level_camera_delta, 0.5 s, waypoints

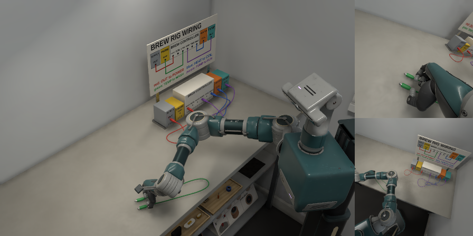R -135 1131 909, -24 97 -9, -34 0 94, 11, tips 17 29 107, 17 66 108, 6 43 74, -10 40 66, -21 39 60. Base. Camera 1161, -1 62 79, 100 1 0

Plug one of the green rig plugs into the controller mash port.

R489535495500499501499t499500499i500500500m500500500r500500500l501500499 B500500500
